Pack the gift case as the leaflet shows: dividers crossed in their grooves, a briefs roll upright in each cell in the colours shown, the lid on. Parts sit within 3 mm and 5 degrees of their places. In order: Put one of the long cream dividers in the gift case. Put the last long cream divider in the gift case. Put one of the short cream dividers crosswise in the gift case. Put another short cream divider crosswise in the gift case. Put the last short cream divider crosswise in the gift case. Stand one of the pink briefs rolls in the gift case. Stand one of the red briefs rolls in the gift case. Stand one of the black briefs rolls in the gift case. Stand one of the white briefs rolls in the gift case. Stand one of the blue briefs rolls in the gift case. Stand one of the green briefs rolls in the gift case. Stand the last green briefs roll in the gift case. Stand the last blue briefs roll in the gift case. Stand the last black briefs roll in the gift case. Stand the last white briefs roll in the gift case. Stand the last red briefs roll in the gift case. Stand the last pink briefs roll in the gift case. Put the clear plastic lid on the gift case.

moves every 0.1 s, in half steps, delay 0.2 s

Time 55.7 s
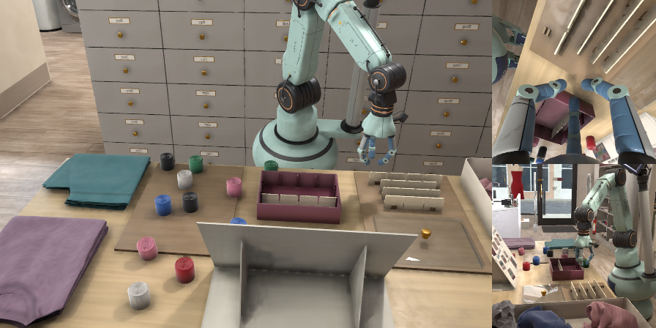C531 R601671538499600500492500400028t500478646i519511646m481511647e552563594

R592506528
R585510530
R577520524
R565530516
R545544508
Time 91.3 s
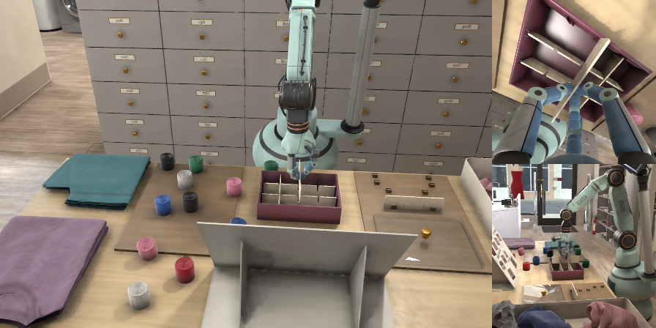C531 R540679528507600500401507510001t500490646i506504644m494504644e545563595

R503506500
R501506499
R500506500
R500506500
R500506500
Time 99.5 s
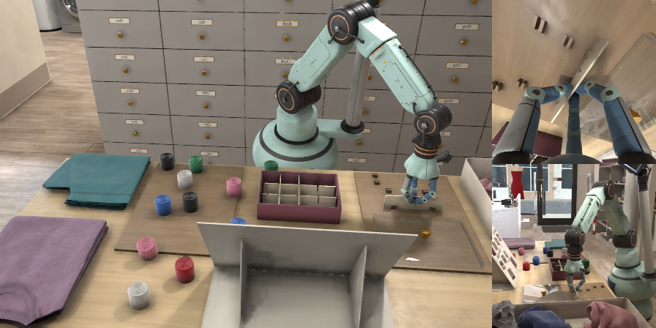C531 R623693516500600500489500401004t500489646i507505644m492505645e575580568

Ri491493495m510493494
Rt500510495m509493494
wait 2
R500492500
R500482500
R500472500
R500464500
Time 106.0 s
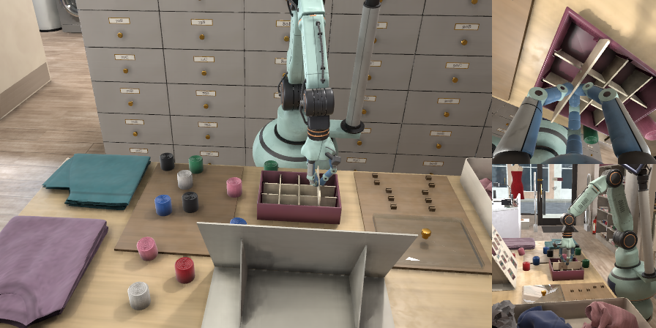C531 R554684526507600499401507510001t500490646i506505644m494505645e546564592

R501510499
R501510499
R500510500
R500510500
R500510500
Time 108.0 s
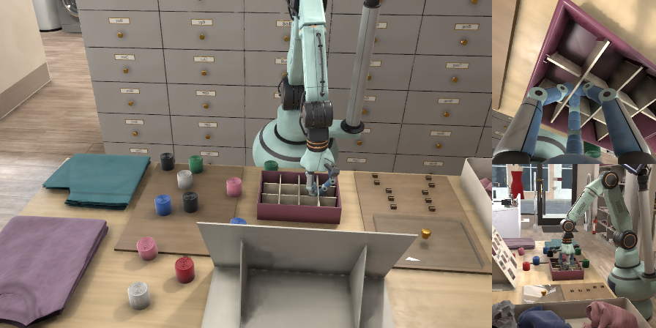C531 R554692526507600499401507510001t500490646i506505644m494505645e546566586

R499488499t500498500i502501500m498501500
R499484499t500500499i500500499m500500499
R500480500t500493499i507503500m493503500
R500478500t500491500i510505501m490505501
R497476500500498500500t500491501i510505502m490505502
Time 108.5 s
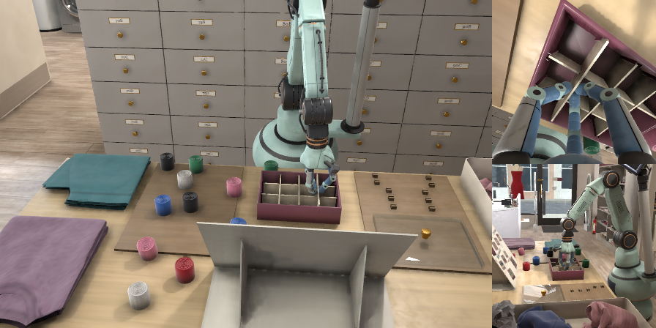C531 R554688526507600499401507510007t500486646i508506644m491506644e546565589

R492474503500496500500i508504502m493504502
R483472503499490501500t500497500m496502501
R473470505500482503500t500497500i505502501m496502501
R463472506501476501500t500497500
R455476509501472501500t500495500i505503500m495503500
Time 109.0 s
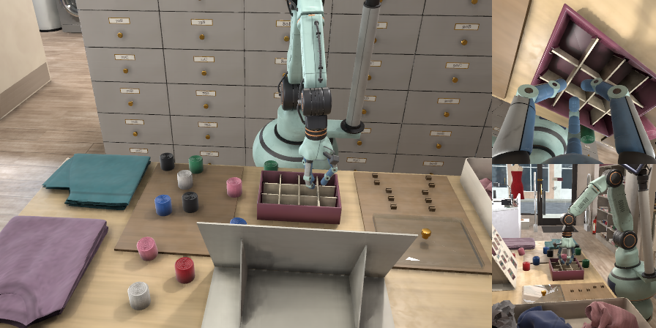C531 R550681527506600499400506502030t500477646i520512646m480512647e546563595

R449480509501468501500i504502500m496502500
R449484509500466503500t500495500i505503500m495503500
R448488511500466503500t500495500i504502500m495502500
R449492512500466503500t500494500i505503500m495503500
R451494511500466503500t500494500i505503500m495503500
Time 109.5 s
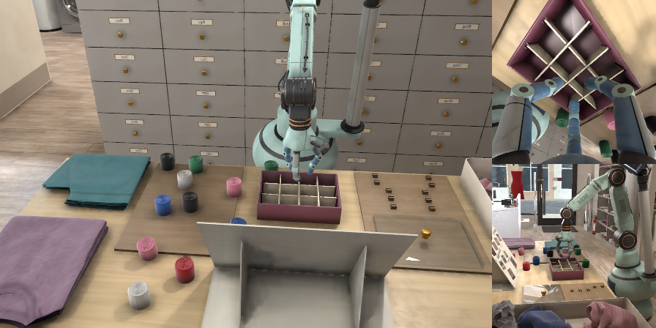C531 R538676529505600500403505476043t500471646i525515647m475515647e545562599

R453496511500466503500t500495500i505503500m495503500
R455498509500466503500t500495500i505503500m495503500
R455498509500466503500t500495500i505503500m495503500
R452498509500464503500t500496500
R451498511500464503500t500496500i503502500m497502500
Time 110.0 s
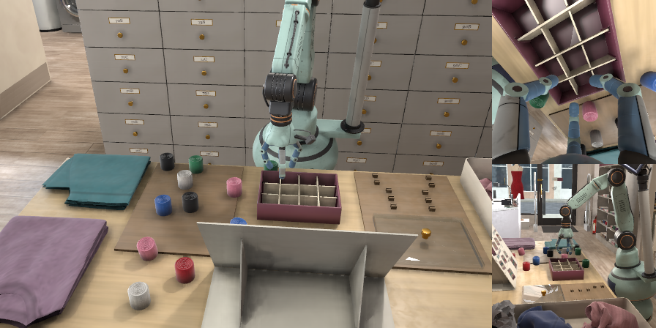C531 R523675532503600501418503443061t500462646i533519647m467519647e545562599

R449500512499466501500i502501500m498501500
R448500511497466503500
R445500511499466504500
R445502511500466503500
R441506512499468501500
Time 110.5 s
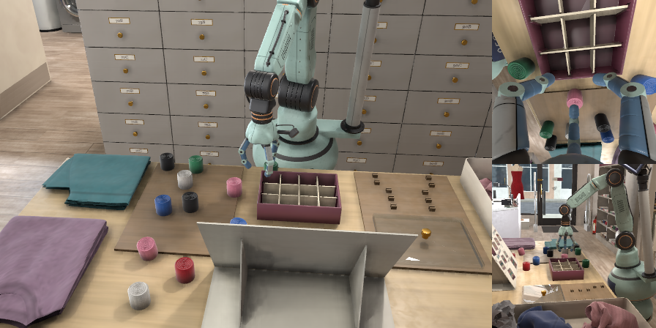C531 R511674535501600500438501421067t500458646i536521647m464521647e543562598

R438510512499470501500
R445524508500478503500
R456538505500486503500
R473548505
R489550503500498500500
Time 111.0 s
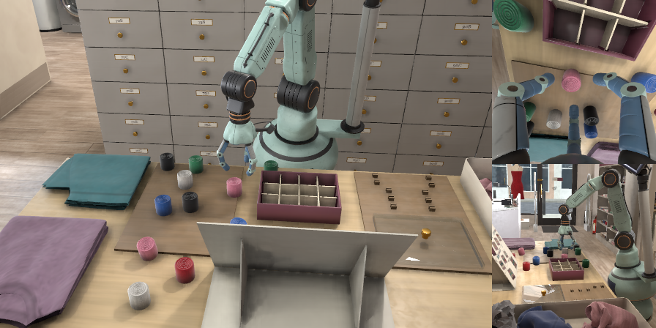C531 R495678538500600500461500408068t500458646i536521647m464521647e538564592

R497544500
R500538500
R501530501
R503520503
R501510501
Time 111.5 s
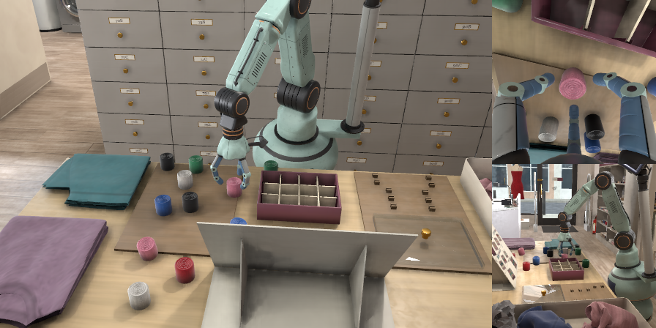C531 R493690538501600500463500407068t500458646i536521647m464521647e533567586

hold
hold
Rt500505500i496497500m505497500
hold
Ri496498500
Rt500505500i495498500m505497500
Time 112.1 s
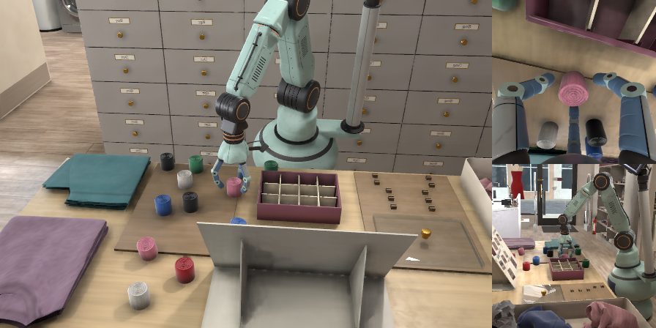C531 R493692539500600500463500407061t500461646i534519647m467519647e532568585

Rt500505500i495498500m505497500
Rt500505500i496497500m505497500
Rt500505500i496497500m505497500
Rt500505500i496497500m505497500
Rt500505500i496498500m505497500
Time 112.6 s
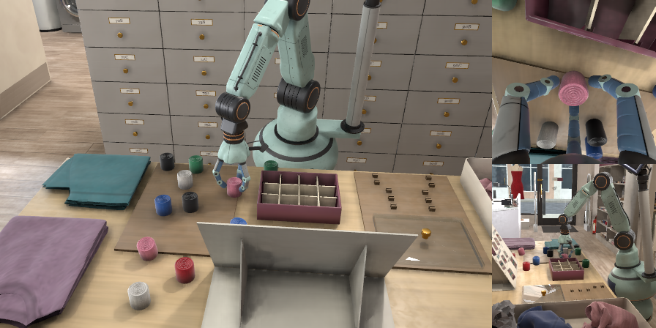C531 R493692539500600500463500407049t500467646i528516647m473516647e532568585

Rt500499500i495498500m500500499
Rt500503499i496498499m505497498
Rt500506498i492496497m510494496
Rt500510497i490494495m514492495
Rm513493495
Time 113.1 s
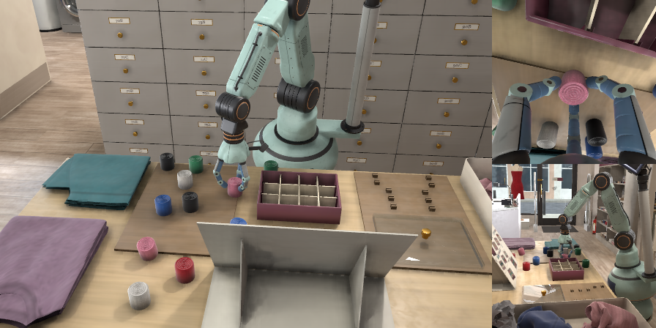C531 R493692539500600500463500407044t500469647i525515647m474515647e532568585

hold
Rm512493495
hold
R500498500
R500490500
R500478500
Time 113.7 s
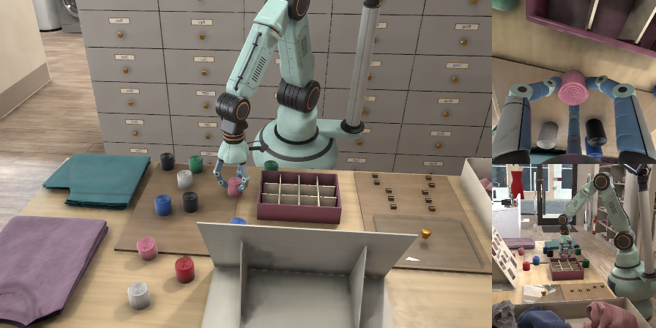C531 R493692539500600500463500407042t500470647i525514646m476514647e532568585

R500464500
R500452500
R503444500
R510440498
R532448487
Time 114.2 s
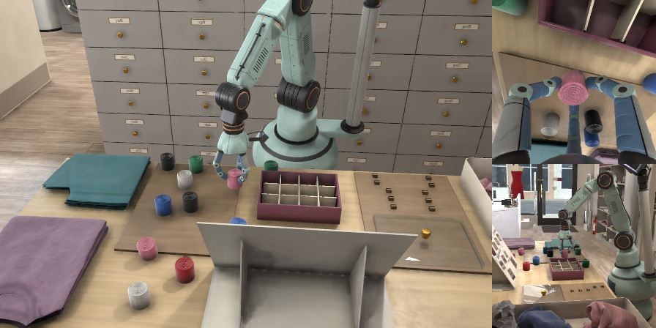C531 R493680539500600500463500407042t500470647i525514646m476514647e537565591

R562460474m511492496
R580474466
R587484465
R589490463
R587492462
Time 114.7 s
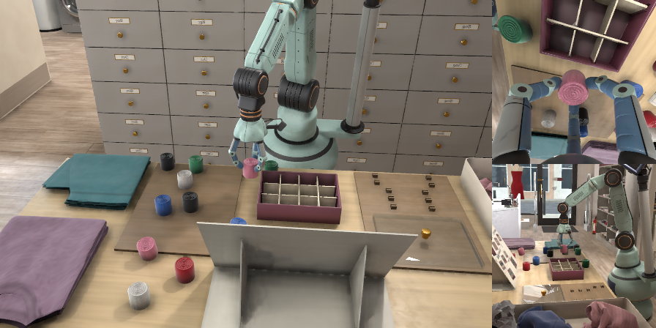C531 R510672532500600500463500407042t500470647i525514646m475514647e543562597

R589496463
R589500463
R586500466
R582500468
R576502471499500499500
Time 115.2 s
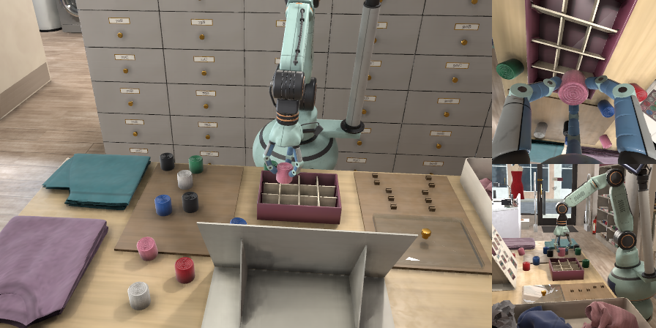C531 R536670521499600500463500407042t500470647i525514646m475514647e545563596

R572506472
R563506475
R555510478
R548512480
R541514484i491494497
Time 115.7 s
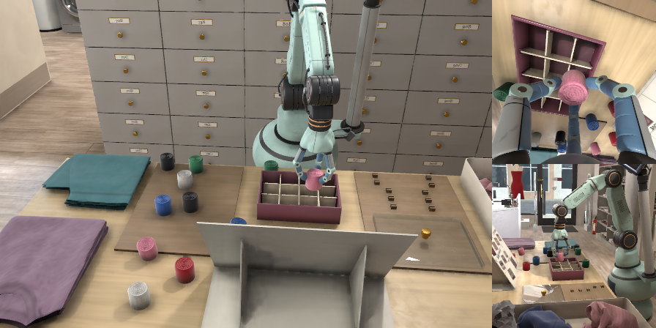C531 R552671515499600500462500407042t500470647i525514646m475514647e547565589

R532516487
R524518490
R515518493
R508516497
R503510500
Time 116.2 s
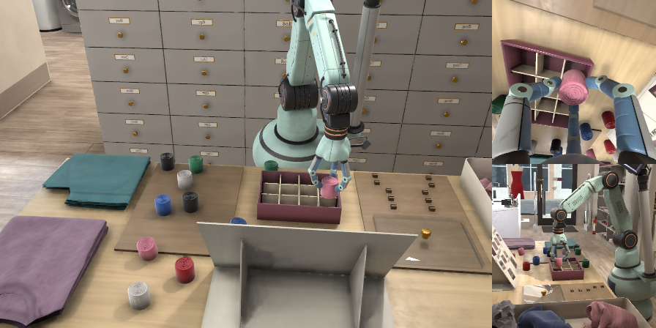C531 R560676511500600500463500407042t500470647i525513646m476514647e549567584

R500504500
hold
hold
R496502499
R494504497
R497508497
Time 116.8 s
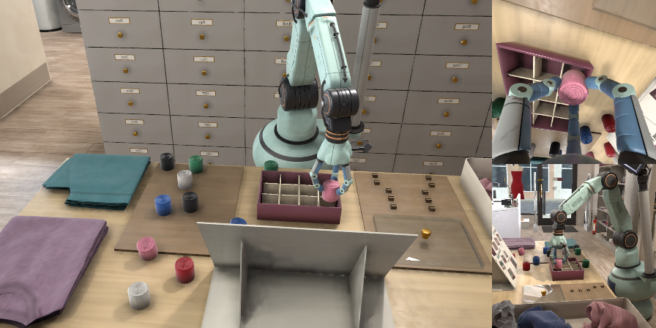C531 R561677511500600500463500407042t500470647i525513646m476514647e549567583

R500510500
R500514500t500510496i491495497
R500518500
R500520500
R500520500
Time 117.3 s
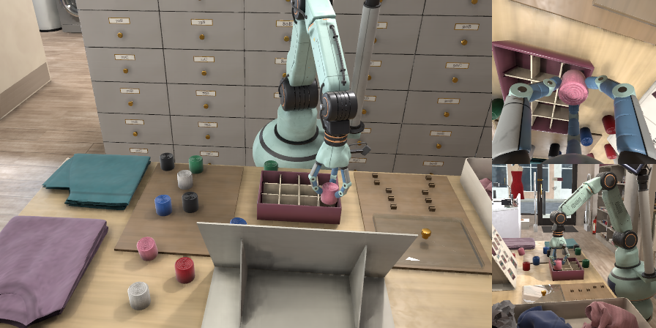C531 R560680511500600500463500407042t500470646i525514646m476514647e549568581

R500518500
R499518501
R499514501
R500510500
R500508500
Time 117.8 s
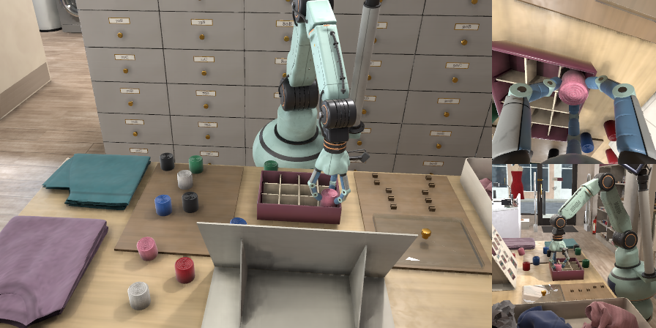C531 R560686511500600500463500407042t500470646i525514646m476514647e549569578

hold
hold
R500500500
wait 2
R501500499
R503502497
hold
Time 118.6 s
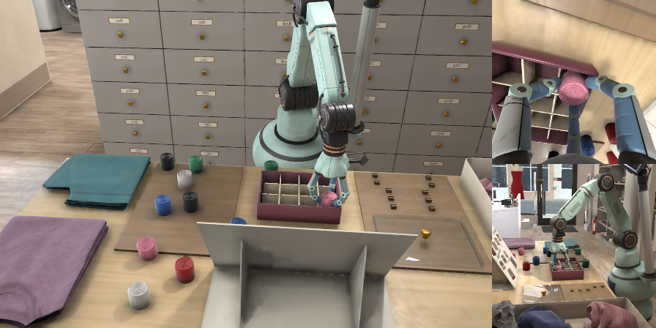C531 R560687511500600500463500407042t500470646i525514646m476514647e549570578

R503502500
hold
R501502499t500509497m511491495
hold
hold
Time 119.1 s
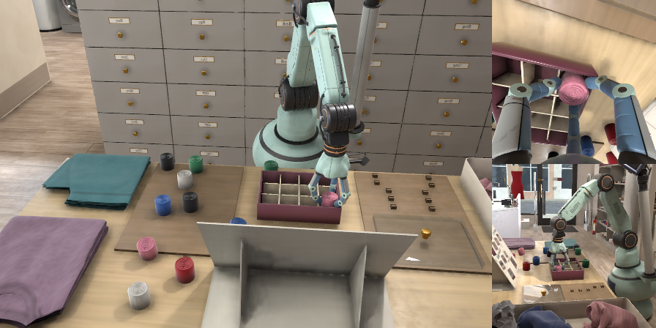C531 R560687511500600500463500407042t500470646i524514646m475514647e549570577

R500500500t500507498i494496498m509494496
R500498500t500503499i498499499m503498499
R500496500t500499500i501501500m499501500
R500492500
R500486500t500497500i502501500m498501500
R500480500t500495500i504502500m495503500
